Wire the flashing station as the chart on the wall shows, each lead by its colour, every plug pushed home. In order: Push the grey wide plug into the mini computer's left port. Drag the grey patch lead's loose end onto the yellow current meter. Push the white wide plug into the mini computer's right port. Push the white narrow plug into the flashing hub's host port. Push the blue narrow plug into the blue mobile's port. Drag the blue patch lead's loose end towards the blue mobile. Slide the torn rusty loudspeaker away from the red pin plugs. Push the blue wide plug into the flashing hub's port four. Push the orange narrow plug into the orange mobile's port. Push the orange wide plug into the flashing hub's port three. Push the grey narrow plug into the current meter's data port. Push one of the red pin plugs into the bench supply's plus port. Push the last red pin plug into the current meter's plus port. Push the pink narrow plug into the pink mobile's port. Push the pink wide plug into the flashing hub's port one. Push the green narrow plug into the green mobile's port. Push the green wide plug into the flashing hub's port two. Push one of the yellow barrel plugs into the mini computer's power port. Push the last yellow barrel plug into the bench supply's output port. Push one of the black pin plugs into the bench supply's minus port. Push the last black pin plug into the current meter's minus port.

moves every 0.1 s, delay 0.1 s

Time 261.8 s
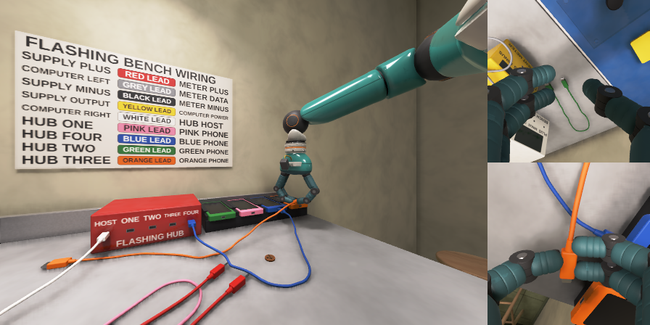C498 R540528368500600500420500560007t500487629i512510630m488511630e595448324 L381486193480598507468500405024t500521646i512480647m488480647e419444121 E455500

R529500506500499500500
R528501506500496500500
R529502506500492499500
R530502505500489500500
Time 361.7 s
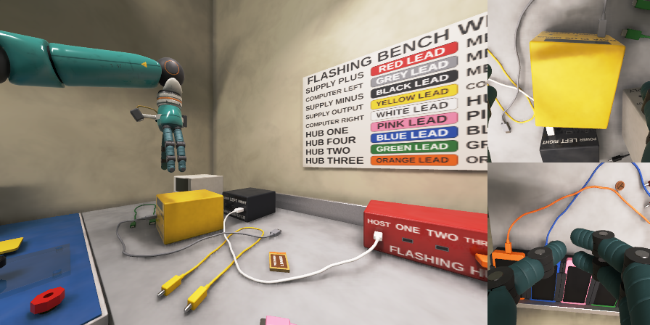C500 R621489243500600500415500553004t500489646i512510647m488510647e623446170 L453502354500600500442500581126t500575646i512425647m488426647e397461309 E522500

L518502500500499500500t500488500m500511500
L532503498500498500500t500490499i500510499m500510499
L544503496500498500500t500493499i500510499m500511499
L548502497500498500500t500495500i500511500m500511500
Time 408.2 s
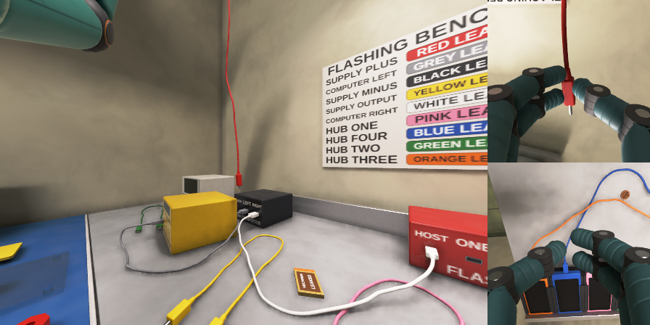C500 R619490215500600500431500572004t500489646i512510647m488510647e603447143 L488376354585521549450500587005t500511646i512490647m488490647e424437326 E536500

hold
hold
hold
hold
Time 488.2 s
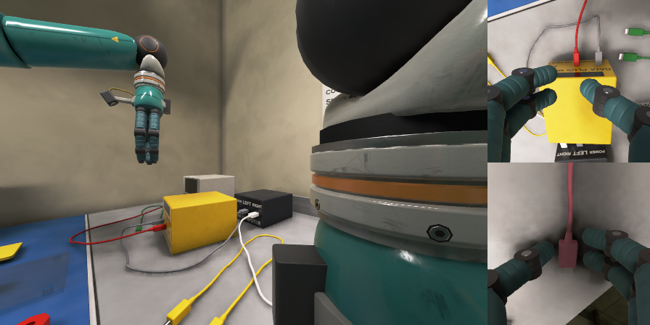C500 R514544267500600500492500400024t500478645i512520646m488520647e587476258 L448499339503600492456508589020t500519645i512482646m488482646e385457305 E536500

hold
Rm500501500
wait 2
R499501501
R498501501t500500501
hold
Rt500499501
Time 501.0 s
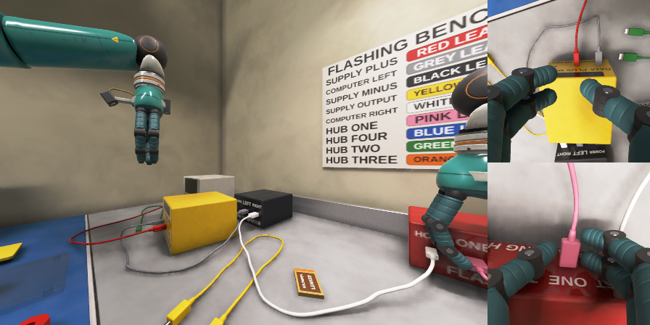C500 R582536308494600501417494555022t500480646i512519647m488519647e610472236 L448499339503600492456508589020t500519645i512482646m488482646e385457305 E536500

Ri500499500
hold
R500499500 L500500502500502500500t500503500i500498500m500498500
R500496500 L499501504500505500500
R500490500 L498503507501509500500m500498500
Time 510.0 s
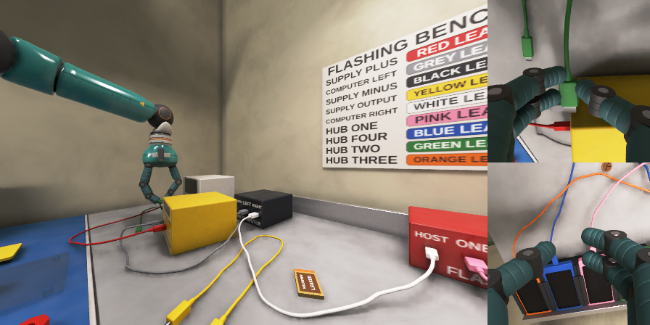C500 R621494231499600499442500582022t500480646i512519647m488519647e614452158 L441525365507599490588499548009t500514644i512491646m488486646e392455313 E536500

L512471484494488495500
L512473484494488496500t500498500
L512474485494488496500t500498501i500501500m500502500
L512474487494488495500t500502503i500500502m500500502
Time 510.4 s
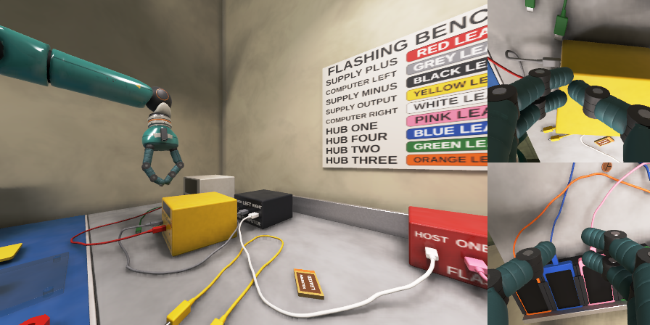C500 R621494230499600500442500582022t500480646i512519647m488519647e614452158 L447513359516597484577498564000t500508642i512496644m488491644e390454311 E536500

L511473486494487495500t500502503
L510473485494487495500t500500503m500501502
L508474486495488494500t500498501m500503501e493504493
L505474487495487493500t500496500m500504500
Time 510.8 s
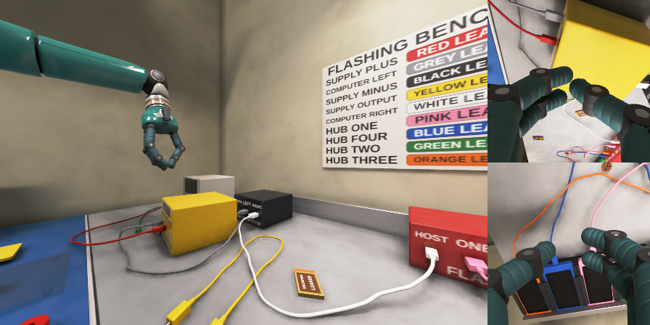C500 R621494230499600499442500582022t500480646i512519647m488519647e614452158 L452501352526594480563499578000t500509645i512495646m488491646e388454308 E536500

L504473489496486492500t500497498i500503499m500502499
L503472490496486491500t500492496i500507497m500505497
L503471491497486490500t500488494i500510496m500508496
L502471491497485490500
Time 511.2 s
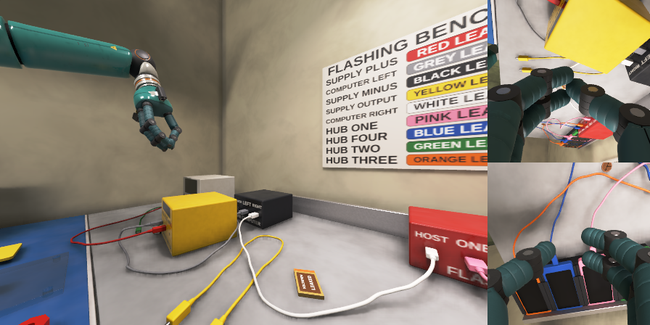C500 R621494231499600500442500582022t500480646i512519647m488519647e614452158 L454489347541589481546497589000t500506644i512497646m488495646e384456303 E536500

L501470491497485490500m500507497
L501470491497486490500e491509488
L502471492497486490500
L504472493497485490500
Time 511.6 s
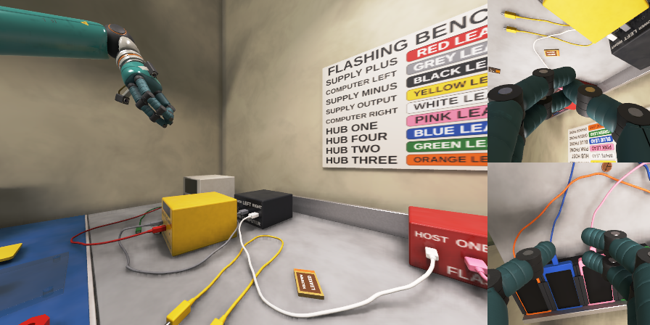C500 R621494230499600500442500582022t500480646i512519647m488519647e614452158 L455475343558581489524496597000t500504644i512498646m488497645e379459297 E536500

L503472493497485491500
L501474492497487491500
L501480494498490492500
L502486496499493495500
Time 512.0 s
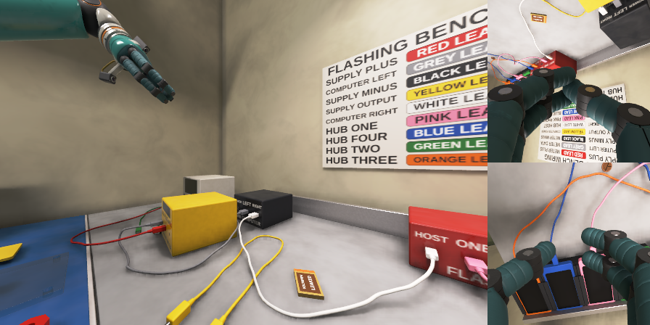C500 R621494230499600500442500582022t500480646i512519647m488519647e614452158 L457463340570572500502498600000t500504644i512498646m488497645e376461291 E536500

L502493498499496498500
L501498500
hold
hold
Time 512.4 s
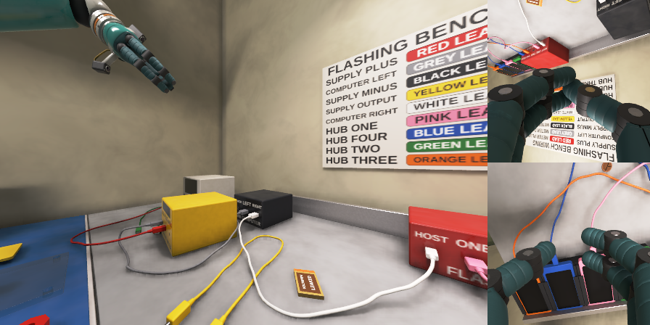C500 R621494231499600499442500582022t500480646i512519647m488519647e614452158 L457459339573569504494500600000t500504644i512498646m488497645e375461290 E536500

hold
B499495497
B499488492
B498480486
B497474481
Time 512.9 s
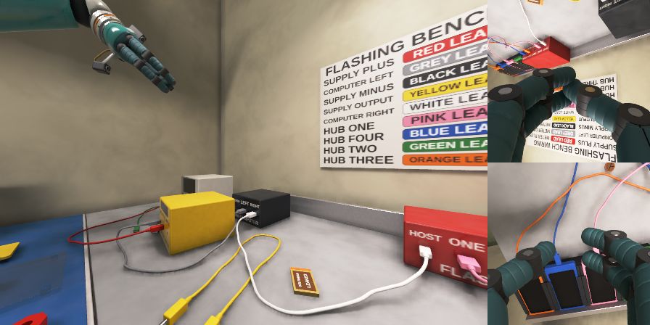C500 R621491226500600499442500582022t500480646i512519647m488519647e615449154 L458457336573568504495500600000t500504644i512498646m488497645e377459286 E536500

B496470479
B496470479
B496472480
B497477483
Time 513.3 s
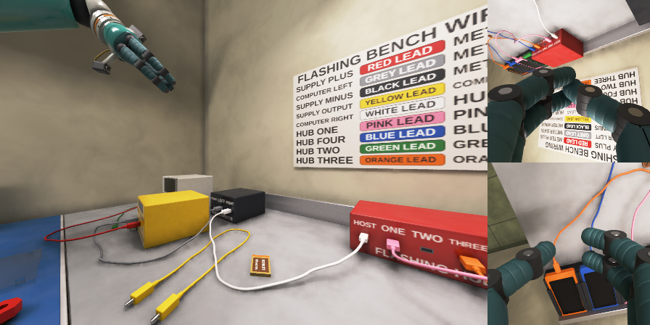C500 R623492229499600500442500582022t500480646i512519647m488519647e616450157 L460457338573569504495500600000t500504644i512498646m488497645e378459289 E536500

B498483488
B499491493
hold
hold
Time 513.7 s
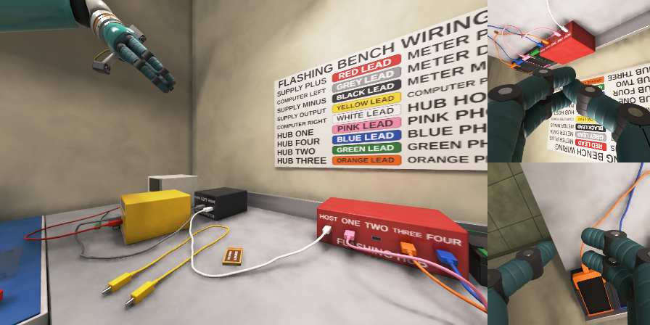C500 R619494231499600500443500582022t500480646i512519647m488519647e612452159 L456459340573569504495500600000t500504644i512498646m488497645e374461292 E536500

hold
hold
hold
hold
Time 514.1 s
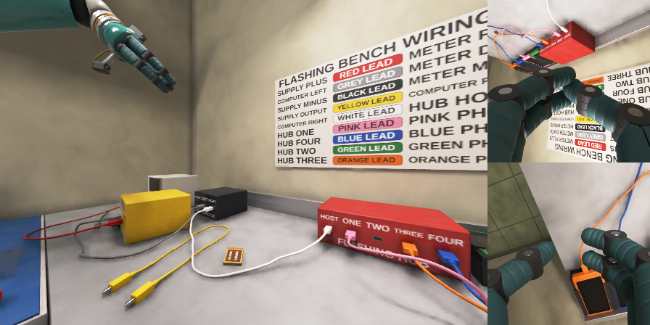C500 R619494231499600499443500582022t500480646i512519647m488519647e612452159 L456459340573569504495500600000t500504644i512498646m488497645e374461291 E536500

hold
L495503503501502502500
L489507506501505503500
L481512510502509506500
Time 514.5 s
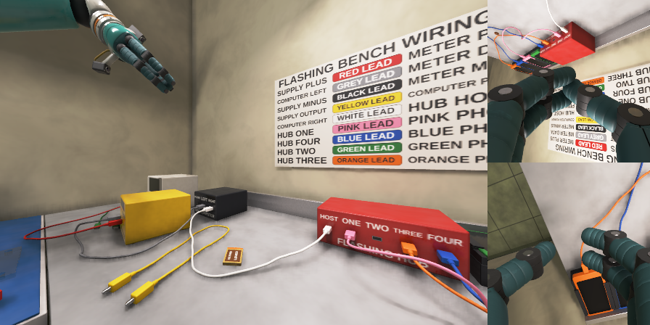C500 R619494231499600500443500582022t500480646i512519647m488519647e612452159 L455459341572569503496499600000t500504644i512498646m488497645e374461291 E536500

L473515514503512508500
L470517516503513509500
L470517516503514510500
L470517515504514510500e506497512
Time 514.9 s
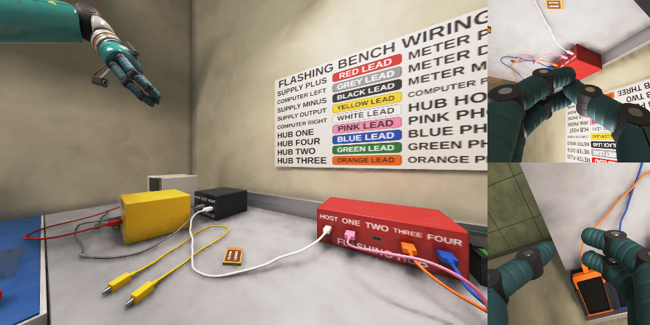C500 R619494231499600500442500582022t500480646i512519647m488519647e612452159 L442467347563578493516496599000t500504644i512498646m488497645e376459295 E536500

L470517514504514510500e506498511
L470518514504514510500e506497510
L470519514503514510500
L470517513504514510500
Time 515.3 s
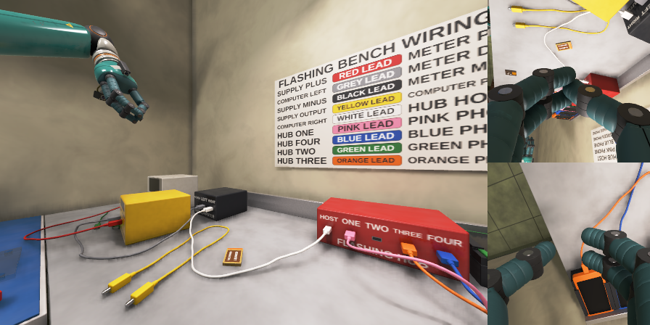C500 R619495231499600499443500582022t500480646i512519647m488519647e612452159 L430474353550585487535494594000t500504644i512498646m488497645e378458298 E536500

L469517514504514510500
L469518515504514510500
L470519516504514510500
L471519515504514510500
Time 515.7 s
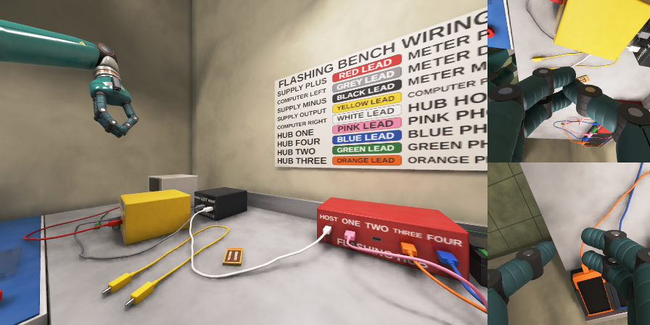C500 R619494231499600500442500582022t500480646i512519647m488519647e612452159 L416482359534592482555496584000t500504644i512498646m488497645e381456302 E536500

L473520513505514510500
L476524510506514509500
L479529508507514508500
L481530507509513507500e492507491
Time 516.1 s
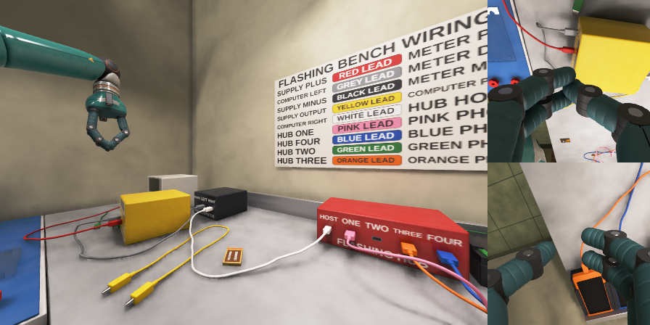C500 R619494231499600500443500582022t500480646i512519647m488519647e612452159 L404491365518597483571499570000t500504644i512498646m488497645e382455304 E536500

L483529507509513506500
L484530507509514506500
L485529506508513506500
L489523505506509504500
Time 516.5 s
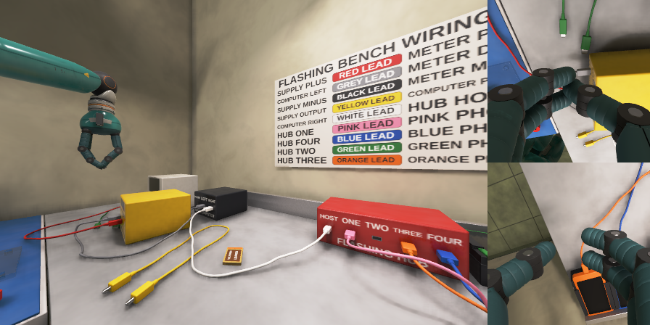C500 R619494231499600500443500582022t500480646i512519647m488519647e612452159 L396504368505600494585499553000t500504644i512498646m488497645e379457300 E536500

L493515503504506503500
L496507501503503502500
hold
hold
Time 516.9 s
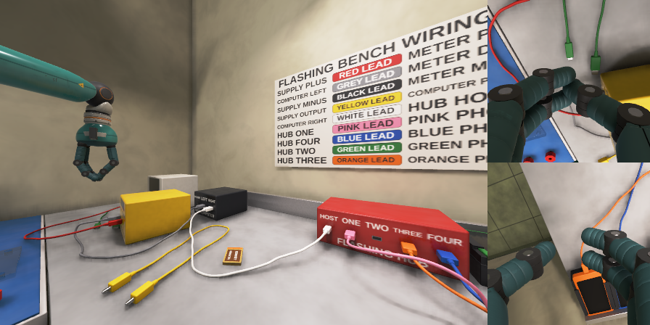C500 R619494231499600500443500582022t500480646i512519647m488519647e612452159 L392512370500600500590500544000t500504644i512498646m488497645e377458297 E536500

hold
Lt500495498i500504498m500503499
Lt500511505i500486505m500485506
Lt500539509i500457507m500467508
Lt500560505i500444505m500445505
Lt500556499i500443497m500443497
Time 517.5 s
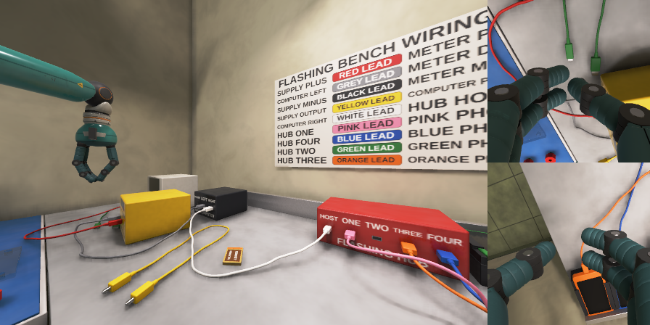C500 R619494231499600500443500582022t500480646i512519647m488519647e612452159 L392512370500600500590500544013t500515649i512485650m488485650e377458297 E536500

Lt500535494i500465494
Lt500520494i500479494m500477494
Lt500511496
hold
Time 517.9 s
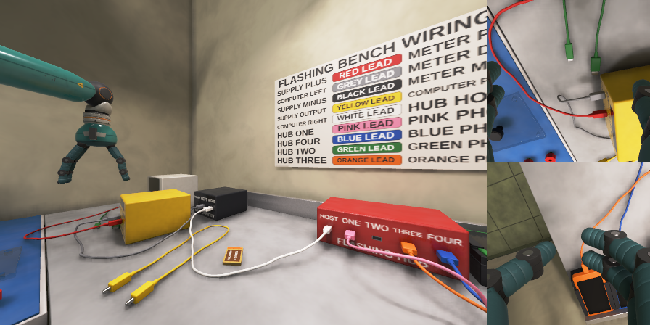C500 R619494231499600500443500582022t500480646i512519647m488519647e612452159 L392512370500600500590500544122t500570648i512431648m488430648e377458297 E536500

L500501500t500493499i500507499m500507499
L500503499t500488500i500511500m500512500
L500507499i500511499
L499511500t500491499i500510499m500510499
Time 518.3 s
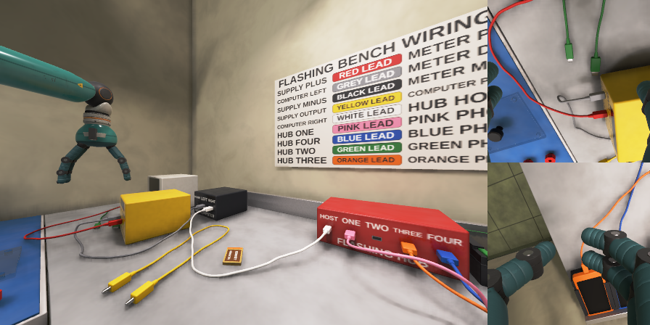C500 R619494231499600500443500582022t500480646i512519647m488519647e612452159 L392512370500600501590500544118t500568646i512434647m488433647e377458297 E536500

L499515500t500493499i500510499m500510499
L500517500t500494500i500512500m500511500e499504500
L500518499t500494500i500513500m500512500
L500516499t500493500i500513496m500512497
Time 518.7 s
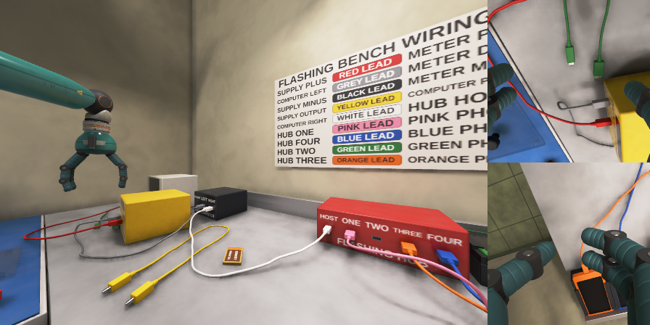C500 R619494231499600500443500582022t500480646i512519647m488519647e612452159 L392518369500600500590500544095t500558646i512446646m488446646e377459296 E536500

L500516499t500492500i500512492m500512494
L501517500500501500500t500492500i500513485m500513487
L500518500t500492499i500512488m500512487
L500518499t500491495i500511492m500511490
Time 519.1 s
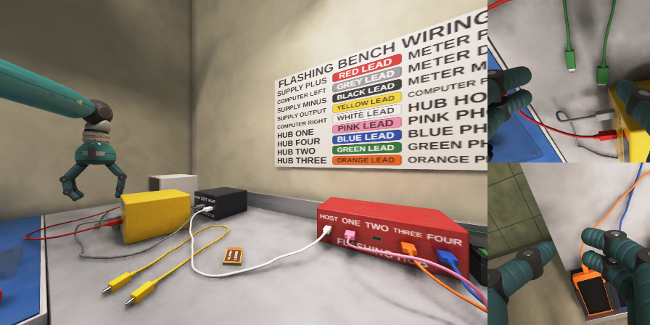C500 R619494231499600500443500582022t500480646i512519647m488519647e612452159 L392526369500600500590500544071t500550646i512463639m488462641e377459297 E536500

L501517499t500490491i500510497m500510495
L500517500t500490487i500510499m500509498
L500517500t500489488i500505500m500508500
L500515500t500490492i500505500m500505500e500504502
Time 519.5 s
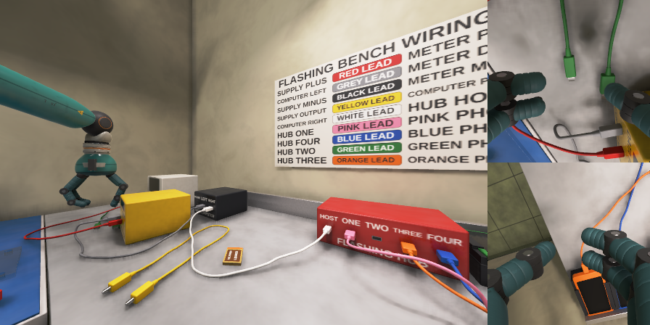C500 R619494231499600500443500582022t500480646i512519647m488519647e612452159 L392534369500600500590500544045t500538637i512476631m488475631e377459298 E536500

L500512500t500492496i500504500m500505500
L500508500t500494499i500504500m500504500
L500505500t500495500
Lt500493501
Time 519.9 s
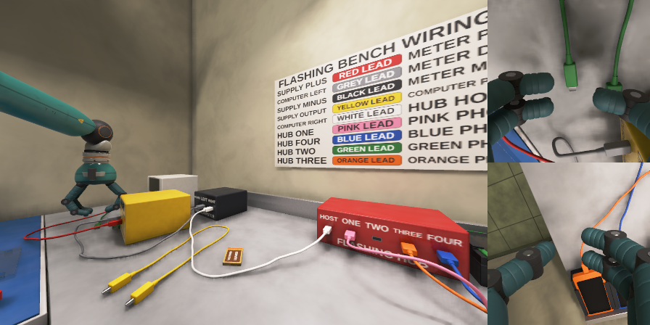C500 R619494231499600500443500582022t500480646i512519647m488519647e612452159 L392539369500600500590500544029t500527629i512481631m488481631e378460299 E536500

Lt500495500
Lt500495500
Lt500499499i500501499m500501499
L500503500500499500500t500498500i500500499m500500499
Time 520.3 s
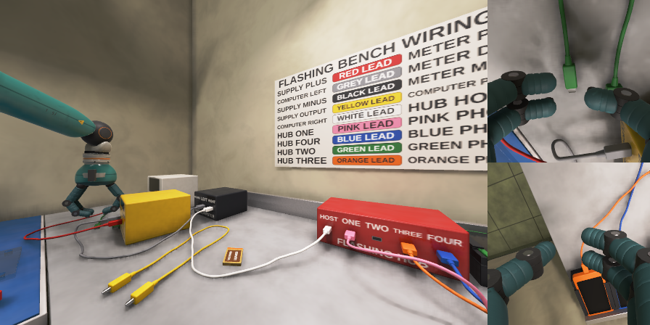C500 R619494231499600499443500582022t500480646i512519647m488519647e612452159 L392540369500600500590500544021t500521630i512482631m488483631e378460299 E536500

L499507501500498500500i500500499m500499500
L499511502500497499500i500500501m500499500
L499513502500497499500i500500501
L499513502500497500500
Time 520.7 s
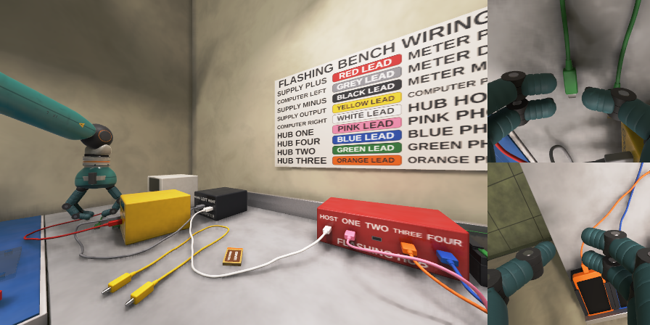C500 R619494231499600500443500582022t500480646i512519647m488519647e612452159 L392542369500600500589500546019t500519630i512483630m488482630e379460300 E536500

L499511501500497500500
L499508501500498500500
L499505501
L500504500
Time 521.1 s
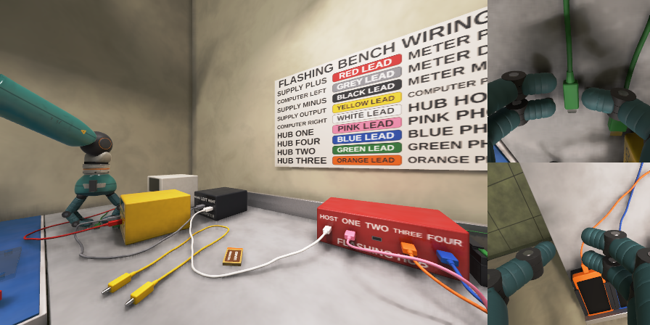C500 R619494231499600500442500582022t500480646i512519647m488519647e612452159 L391547370500600500587500550019t500519630i512483631m488482630e380459302 E536500

L500504499
L501503500
hold
L500500500
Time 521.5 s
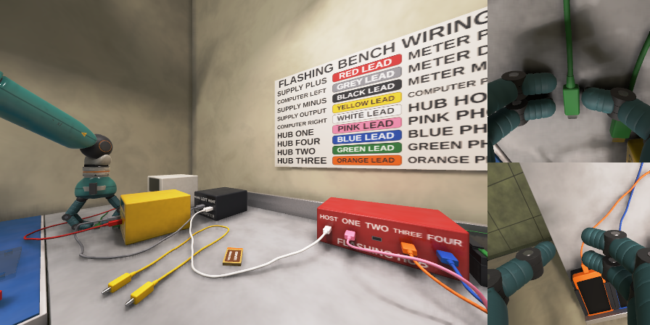C500 R619494231499600500443500582022t500480646i512519647m488519647e612452159 L391549370500600500587500550019t500519630i512483631m488482630e380459303 E536500

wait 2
Lt500495500i500505500m500505501
hold
Lt500495500i500505500m500505500
Lt500496500i500505500m500505500
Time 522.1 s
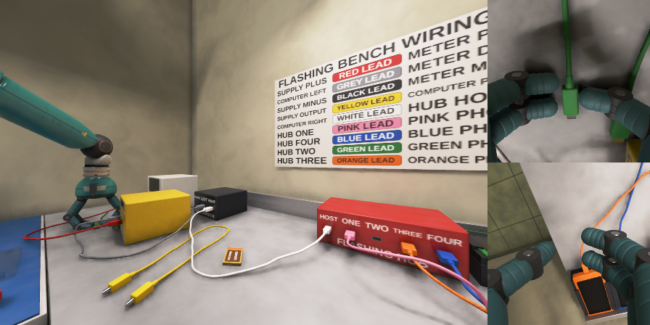C500 R619494231499600500443500582022t500480646i512519647m488519647e612452159 L391549370500600500587500550013t500516630i512486631m488485631e380459303 E536500

Lt500502500i500503500m500505500
Lt500501499i500501499m500501499
Lt500497497i500503498m500502498
Lt500493496i500504497m500503497
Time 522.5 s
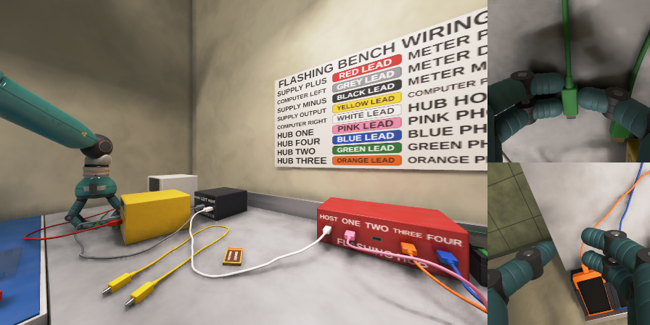C500 R619494231499600500443500582022t500480646i512519647m488519647e612452159 L391549370500600500587500550010t500516630i512488631m488489631e380459303 E536500

Lt500492496i500505497m500504497
Li500506498m500505498
Li500506498m500506498
Lt500493497
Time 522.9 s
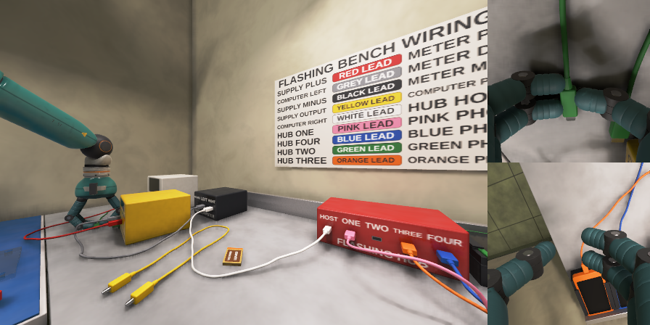C500 R619494231499600500443500582022t500480646i512519647m488519647e612452159 L391549370500600500587500550007t500513629i512489630m488489630e380459303 E536500

Li500506497
L500498500m500507497
L500496500
L500494500
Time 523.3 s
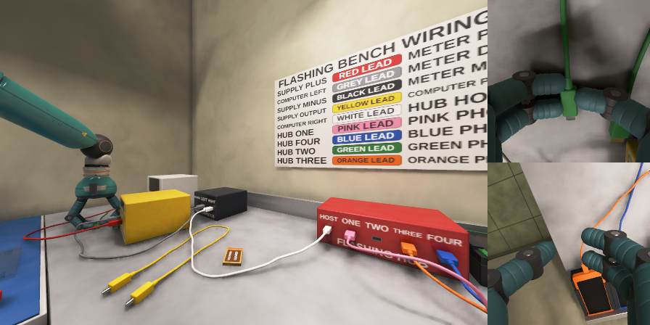C500 R619494231499600499443500582022t500480646i512519647m488519647e612452159 L391549370500600500587500550007t500513629i512490630m488489631e380459303 E536500

L501492500
L501490500
L501490500
L500493500
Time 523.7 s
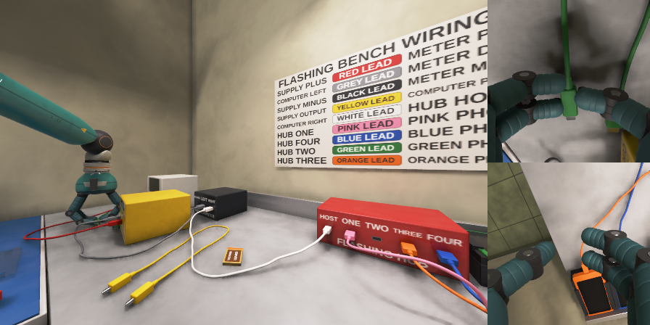C500 R619494231499600499443500582022t500480646i512519647m488519647e612452159 L392545370500600500587499550007t500513629i512490630m488489631e380459302 E536500

hold
L500499500
hold
hold
L500491499499498499500
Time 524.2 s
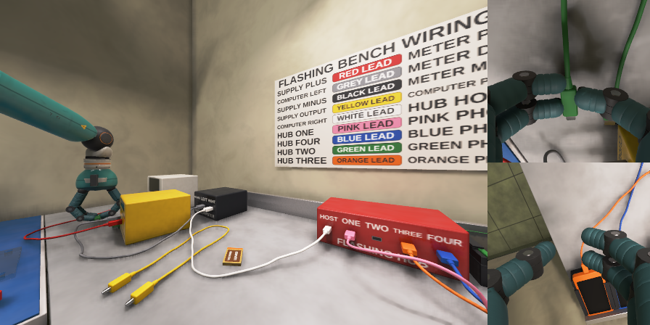C500 R619494231499600499443500582022t500480646i512519647m488519647e612452159 L392543370500600500587500550007t500513629i512490630m488489631e379459301 E536500

L500480499498496498500
L500470499496495498500
L501465499495494497500
L500462499495494497500
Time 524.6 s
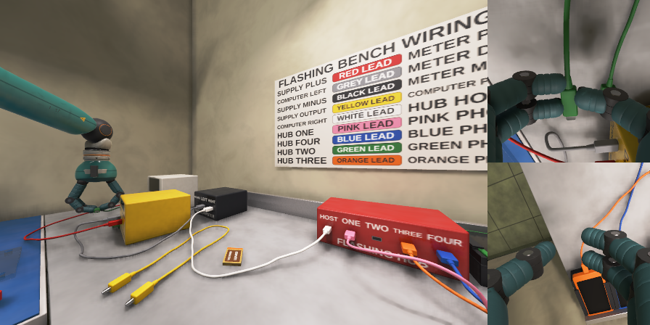C500 R619494231499600500443500582022t500480646i512519647m488519647e612452159 L392535370503600497584499554007t500513629i512490630m488489631e379458300 E536500

L499461499495494497500
L499461499495494497500
L501462500495493496500
L504464499495491495500
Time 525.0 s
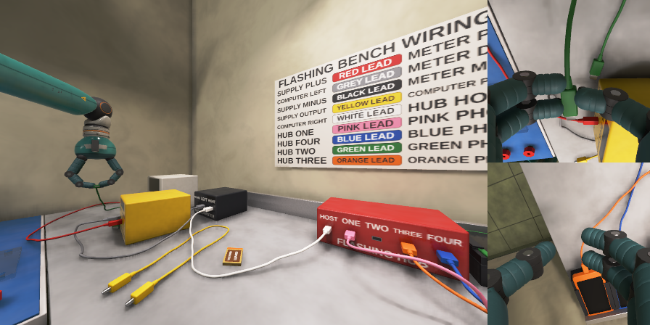C500 R619494231499600499443500582022t500480646i512519647m488519647e612452159 L392518369508599490579499562007t500513629i512490630m488489631e379457301 E536500

L508467497495489495500
L510469495494487494500
L512472494494486492500e501502502
L512474494495485492500e500503501
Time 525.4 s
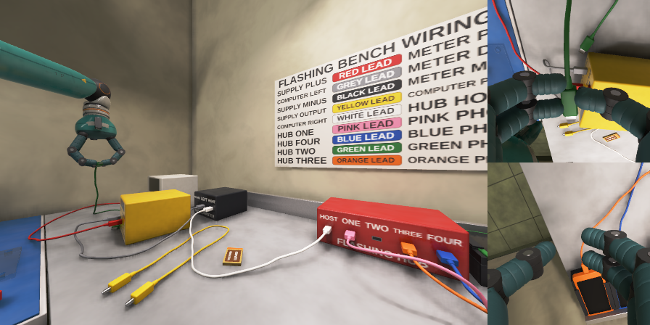C500 R619494231499600499443500582022t500480646i512519647m488519647e612452159 L396502367520597484565499576007t500513629i512490630m488489631e381456303 E536500

L512475494495485492500
L512473493494484492500
L513470492494484492500
L513472492495485492500
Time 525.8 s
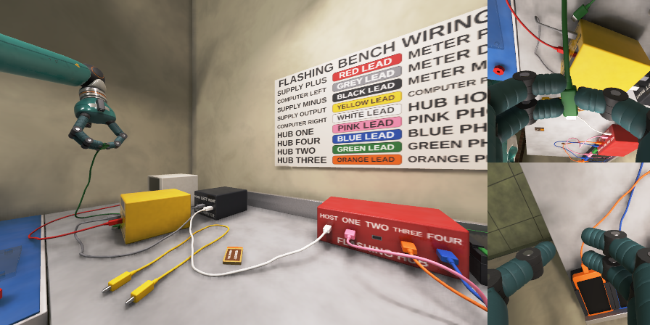C500 R619494231499600500442500582022t500480646i512519647m488519647e612452159 L401491365534593484548498588007t500513629i512490630m488489631e381456302 E536500

L513473492496485492500
L513474494497485491500
L514475496499485490500
L515476497500484490500
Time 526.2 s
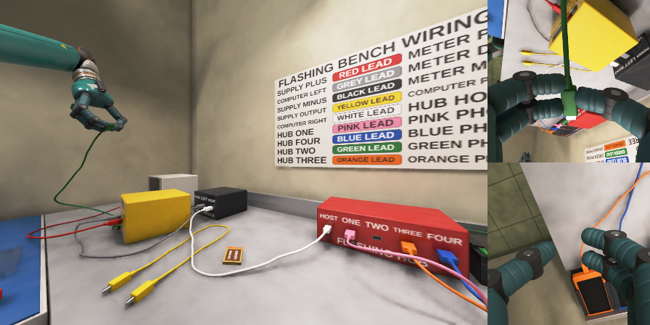C500 R619494231499600500443500582022t500480646i512519647m488519647e612452159 L407478361548587488526499596007t500513629i512490630m488489631e379456300 E536500

L515477496500484490500
L514476496500485490500
L513475495500485490500
L513475495501485490500
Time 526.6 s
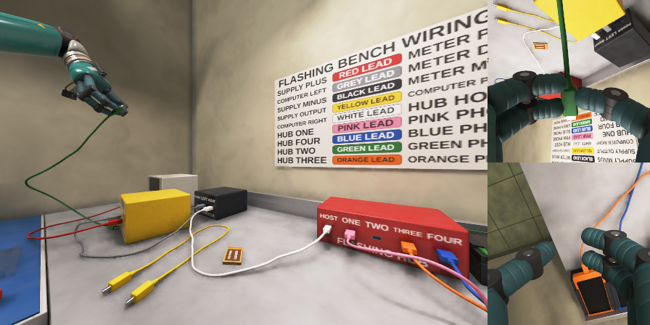C500 R619494231499600499443500582022t500480646i512519647m488519647e612452159 L415466360563577503500497600007t500513629i512490630m488489631e375457292 E536500

L513476495501484490500
L514477495500484490500
L513478495500485490500e494508487
L511481495500488491500e495509490
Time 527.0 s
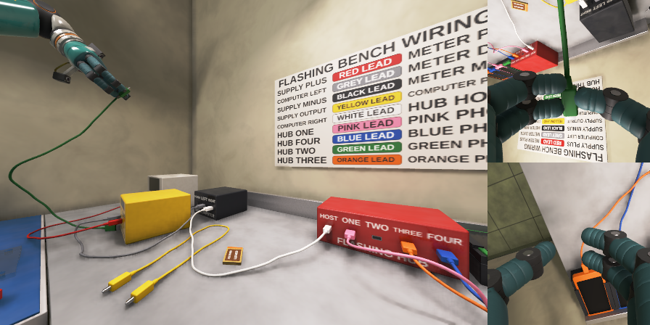C500 R619494231499600499443500582022t500480646i512519647m488519647e612452159 L420457358570569518478497598006t500513629i512490630m488489631e373458286 E536500

L508486496500491494500e496506492
L504493498500495497500
L501498500
L500500501500500499500
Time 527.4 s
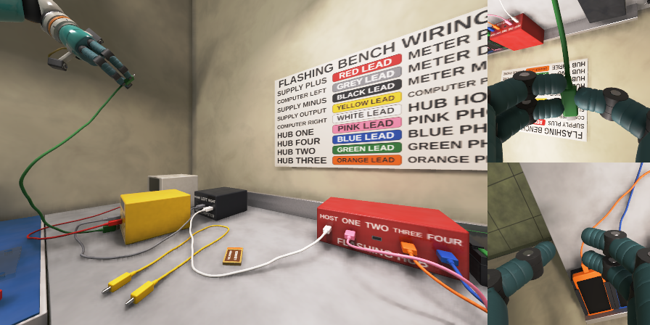C500 R619494231499600500443500582022t500480646i512519647m488519647e612452159 L424451357573562528464500593006t500513629i512490630m488489631e371461283 E536500

L500500500
hold
hold
hold
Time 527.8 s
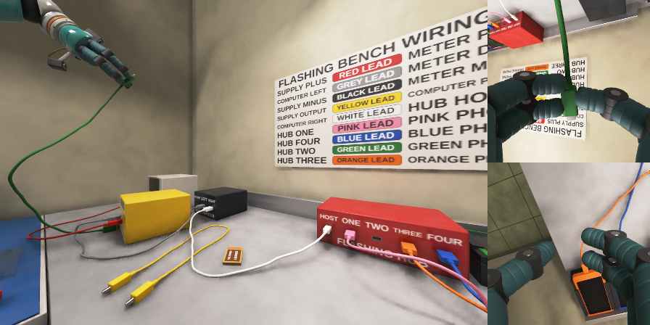C500 R619494231499600499442500582022t500480646i512519647m488519647e612452159 L424450357574561528464500593006t500513629i512490630m488489631e371461283 E536500

hold
hold
hold
L496496502501496499500
